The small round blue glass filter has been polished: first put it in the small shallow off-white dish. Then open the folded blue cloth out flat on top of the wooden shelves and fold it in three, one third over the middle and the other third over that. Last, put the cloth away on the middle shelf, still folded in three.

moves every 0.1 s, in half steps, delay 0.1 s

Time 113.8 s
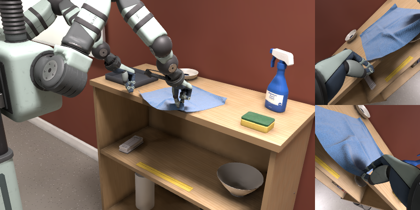C524 R523613510499600499566501575000t513533603i514546604m506538553r492536547e467512492 L475612547515598486429501429000t512465604i515457605m506463557r492466551e405532569

Lt501496498i501503499
hold
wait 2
L501498503500502500500t500497499
L507498509t500500499i500501500m500500502r500500501
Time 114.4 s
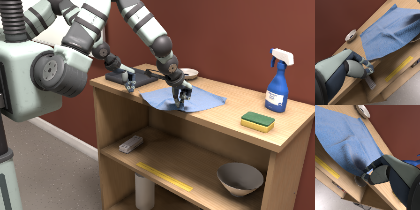C524 R523613510499600499566501575000t513533603i514546604m506538553r492536547e467512492 L475612547515598486429501429000t512465604i516456605m506463557r492466551e405532569

L514498514500504500500t500507500i500494501m500500504r500500503
L519498518500506500500t500506500i499494500m500500505r500500504
L522498521500508500500t500507501i498492500
L522498521500508500500t500503501i498496500
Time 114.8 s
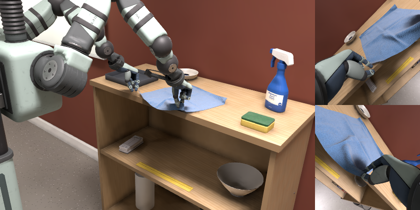C524 R523613510499600499566501575000t513533603i514546604m506538553r492536547e467512492 L479612550515598485427501432000t512470604i515452606m506463562r492466555e404533570

L522498521500506500500t500504501i498495500
L523498519500506500500i499498500
L523496519498508499500t501505500i500496500
L521496518498508499500t501507500i500493500
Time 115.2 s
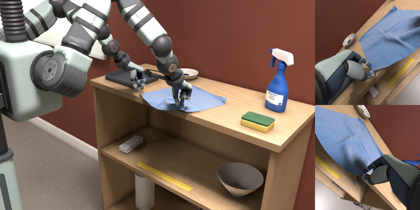C524 R523613510499600499566501575000t513533603i514546604m506538553r492536547e467512492 L485612554513598484423500436007t512475605i513447606m506463563r492466556e405534572

L515498516t500507500i499493500
R496498501 L510500512500504500500t500504500
L506498506
hold
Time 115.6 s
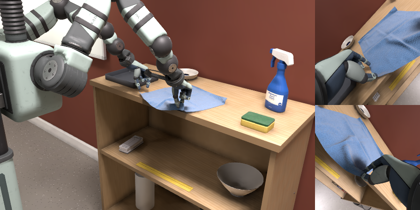C524 R522614510499600499566501575000t513533603i514546604m506538553r492536547e467512492 L488612558512598483421499439017t512481605i512440606m506463563r492466556e405536573

hold
L496498499
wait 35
L503508499i500501500
L505518498503500499500e513520500
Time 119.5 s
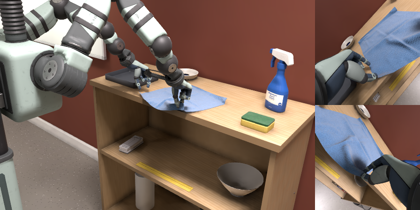C524 R522613510499600499566501575000t513533603i514546604m506538553r492536547e467512492 L488611558513598483421500439018t512481605i512439606m506463563r492466556e405536573

R498498499 L505528498
L503530499t500499500
L500526500
L498518499
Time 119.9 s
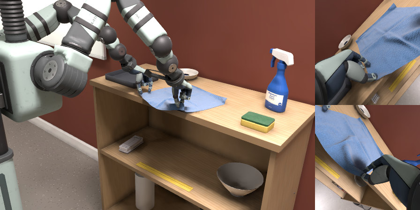C524 R523613510499600499566501575000t513533603i514546604m506538553r492536547e467512492 L490617557513598484421500439017t512481605i512440606m506463563r492466556e407540573

L498508499
hold
Li500500499
hold
hold
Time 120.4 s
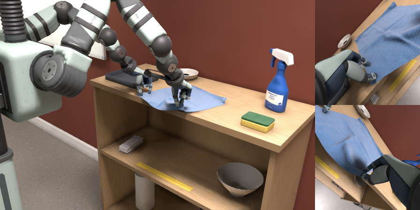C524 R522613510499600499566501575000t513533603i514546604m506538553r492536547e467512492 L490618557513598484421501439017t512481605i512441605m506463563r492466556e408541573

hold
L498506499500498500500
hold
Lt501500500
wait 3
Lt501497500i501501500
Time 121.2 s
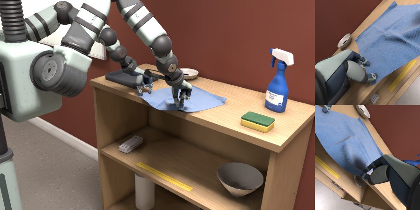C524 R522613510499600499566501575000t513533603i514546604m506538553r492536547e467512492 L490618557513598484421500438017t512481604i513441605m506463563r492466556e408541573

Lt501493499i501506499m500500498r500500498
Lt501489498i501509499m500500497
Lr500500497
Lt500495499i500502500m500500497
Lt499499500r500500498
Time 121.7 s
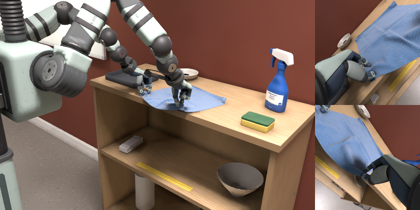C524 R522613510499600499566501575000t513533603i514546604m506538553r492536547e467512492 L490619557513598484421500438005t514473603i514448604m506463560r492466553e408541573

Lt499502501i499498501m500500497r500500498
Lr500499498
Li499498501m499500500r500499500
Lm500500502r500500501
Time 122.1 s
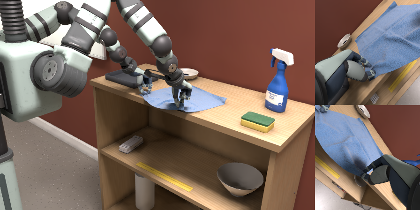C524 R522613510499600499566501575000t513533603i514546604m506538553r492536547e467512492 L490619557513598484422501438003t514472603i513449604m506463557r492466551e408541573

Lr500501502
Lm500500502r500501502
Li500497501
Lm500500502r500500501
Lt499503501r500500501
L496504501497502501500
L496502501495502507500r500500501
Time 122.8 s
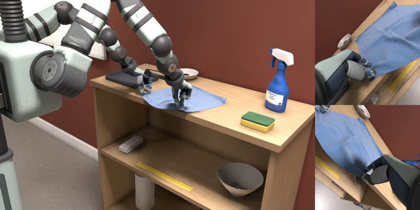C524 R522613510499600499566501575000t513533603i514546604m506538553r492536547e467512492 L490619557513598484421501438004t513473603i514448605m506463561r492466554e408541573

L497502501492502510500
L499504502t500502501i499497501m500500501r500500501
L501504503r500500501
L501504503t500501500m500500501r500500501
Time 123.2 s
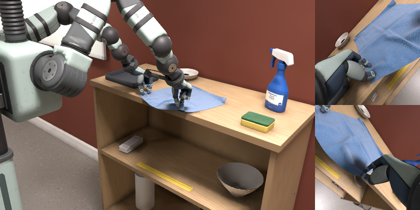C524 R522613510499600499566501575000t513533603i514546604m506538553r492536547e467512492 L490618558509598481421495439007t513475604i514449605m506463561r492466555e408541573

L501504503t500498500i499498501
L501504504t500493498i500503499
L502504505t501489497i501507498m500500498r500500498
Lt501487496i501509497m500500497
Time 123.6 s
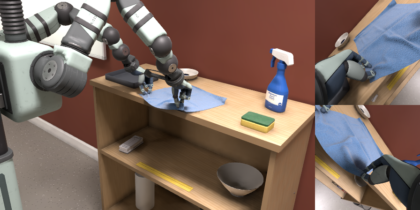C524 R522613510499600499566501575000t513533603i514546604m506538553r492536547e467512492 L491619558509598481421495439001t513472604i514452604m506463562r492466555e408542573

L501502503r500500497
L501502503i501505498m500500497
L501502503r500500498
L501502503i501506498m500500497r500500498
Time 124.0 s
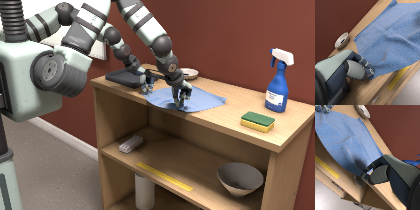C524 R522613510499600499566501575000t513533603i514546604m506538553r492536547e467512492 L492619559509598481421495439000t513467603i514455603m506463558r492466552e409542572

L501504503r500500498
Lm500500498r500500498
L497504501t500492498m500500498r500500498
Lm500500498r500499498
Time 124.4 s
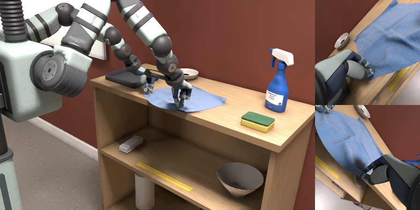C524 R522613510499600499566501575000t513533603i514546604m506538553r492536547e467512492 L493619559509598480421495439000t513468603i514455603m506463555r492466549e409543572

Lm500500498
L497504501m500499498r500499499
Lt500491497i501507497r500499499
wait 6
L497502501
hold
L496500501
L494496500
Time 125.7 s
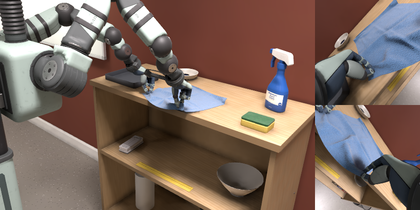C524 R522613510499600499566501575000t513533603i514546604m506538553r492536547e467512492 L493619559509598480421495439000t513467603i514455603m506462552r492464547e409543572

L491490497
L483482494
R497498501 L476478489500496500500
L471480485500492500500
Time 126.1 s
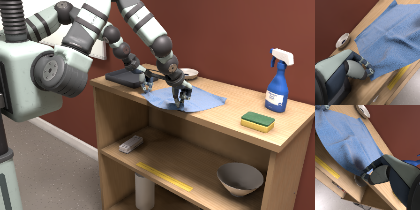C524 R523613510499600499566501575000t513533603i514546604m506538553r492536547e467512492 L491617559509598481421495439000t513467603i514455604m506462552r492464547e408541572

R501500503 L466484483500488500500
R503500503 L464490483500486500500
R501500504 L466492483500486500500
R499500504 L472494488499490502500
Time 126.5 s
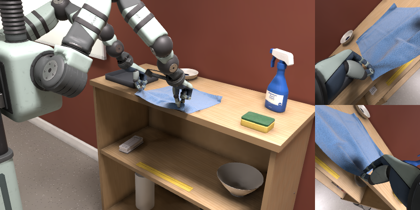C524 R523614510499600499566501575000t513533603i514546604m506538553r492536547e467512492 L485614555510598481427495432000t513467603i514455604m506462552r492464547e406537572

L480494491499494502500t501492497
hold
R498498499
hold
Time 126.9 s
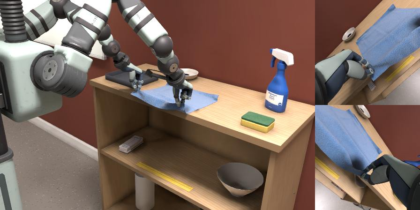C524 R523614511499600499566501575000t513533603i514546604m506538553r492536547e467512492 L482613554510598481429494429000t513467603i514455604m506462552r492464547e405535571

hold
hold
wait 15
R501492503497500501500 L501492504
R507484509497502503500 L507484509497500501500
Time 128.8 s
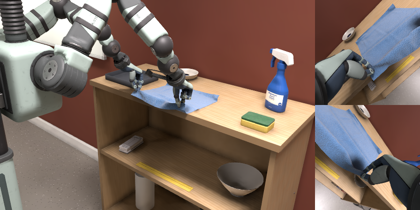C524 R523614511499600499566501575000t513533603i514546604m506538553r492536547e467512492 L482613554510598481429494430000t513467603i514455604m506462552r492464547e405535571

R515474518494504504500 L518474519497502503500
R523470525491506507500 L528472529494504504500
R531478531490506509500 L536478536494506506500
R535490534490508509500 L539490538493506508500
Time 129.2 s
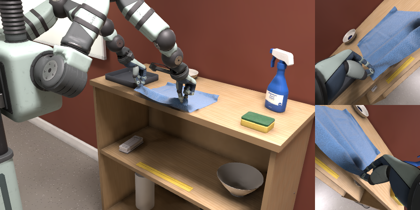C524 R527610514496600495567506574000t513533603i514546604m506538553r492536547e465512494 L486609557508597479428491431000t513467603i514455604m506462552r492464547e405535571

R535508532491508507500 L540508536494504506500
R532520529491506507500 L536522535494504504500
R525528526494506506500 L530528530494504504500
R518528519494506504500 L522528523494504504500
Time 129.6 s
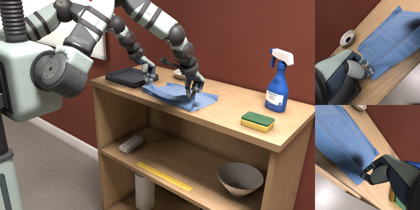C524 R534611520489599489570516569000t513533603i514546604m506538553r492536547e469517498 L494610565502597474427484434000t513467603i514455604m506462552r492464547e409539569

R510524512496504505500 L512524513
R504516506 L505516508
R499506502 L501506503500500500500
hold
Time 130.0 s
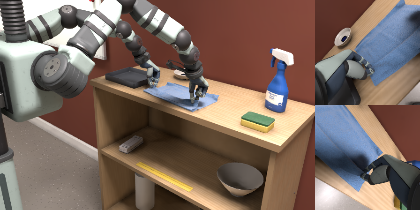C524 R537616523485598486571521567000t513533603i514546604m506538553r492536547e474521500 L498615568500596471426481436000t513467603i514455604m506462552r492464547e413544568

R497496501498500499500
hold
hold
hold
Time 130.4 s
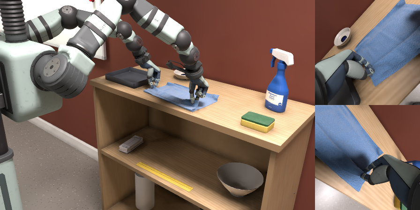C524 R537616524485598485572521567000t513533603i514546604m506538553r492536547e474522500 L498616568499596471426480436000t513467603i514455604m506462552r492464547e413545568

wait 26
R500502500 L497502501
R501504503 L499504502
R501504504 L501506504
R501504504 L501506504
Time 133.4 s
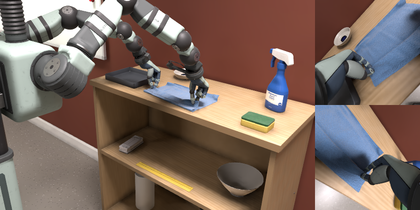C524 R538617524485598485572521567000t513533603i514546604m506538553r492536547e474522500 L498616569499596471426480436000t513467603i514455604m506462552r492464547e414545568

L499502502
hold
hold
hold
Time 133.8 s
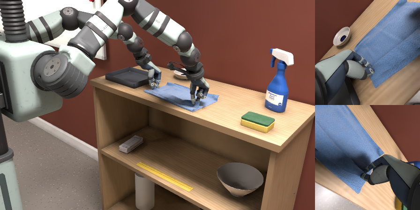C524 R538618524485598485572521567000t513533603i514546604m506538553r492536547e475523501 L499617569499596471426480436000t513467603i514455604m506462552r492464547e414546568

hold
Rt501508497i501493497r500500501 Lt500493498i501506498m500500501
Rt500501499i500499499m500500502r500499503 Lt500500499i500500499m500500503r500501503
Rt500493501i499507501m500499506r500500505 Lt500508501i499492501m500503506r500500505
Rt500489501i499511501r500498507 Lt500511502i499489502m499501508r500500506
Rr500498506 Lt500510502r500501505
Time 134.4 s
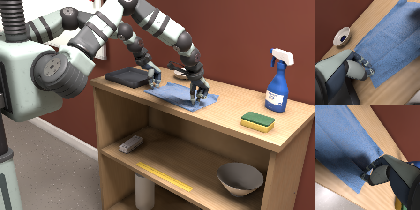C524 R538618524485598485572521567001t513530604i513550604m506537557r492536551e475523501 L499617569499596471426480436001t513470603i513450604m506464557r492465551e414546568

Ri499505501m500500502 Lm500499504
Rm500500502 Lr500501502
Lm500500501
Rm499500502
hold
Rm500500502
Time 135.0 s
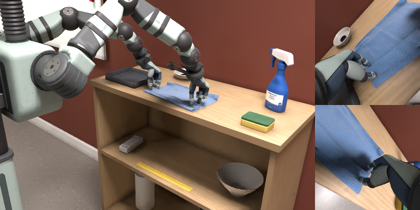C524 R538618524485598485572521567012t513522604i512557606m505536561r492534555e475523501 L499617569499596471426480436012t513478605i513443606m505463562r492466555e414546568

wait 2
R498488499 L497490501
R498478499 L497480501
R496470499504500495500 L496470499503500497500
R493468495510500491500 L493470495507498492500
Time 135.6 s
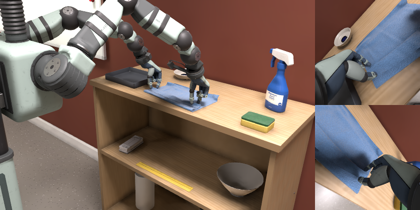C524 R539616524485598485572521567012t513522604i512557606m506536563r492534555e474522500 L499615570500596471426480436012t513478605i513443606m505463562r492466555e414545567

R490474492516500485500 L488476493514496486500
R487484489520500480500e480484497 L484484490520494480500e480486520
R483490488522500476500 L483488488522494476500e481486517
R483492489522500476500 L485490488521494478500e486488510
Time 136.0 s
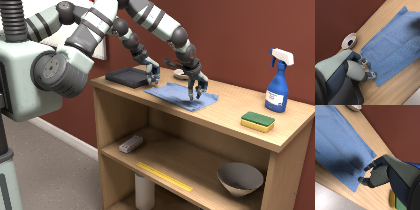C524 R538611523495600495573507568012t513522604i512557606m506536563r492534555e470518498 L498610569509598481426493433012t513478605i513443606m505463562r492466555e410540569

R487492489518500481500 L487492489518496481500e493490502
R491494490514500486500 L491494490512498485500
R493498495507500492500 L493496495
R496498501503500497500 L496498501503500499500
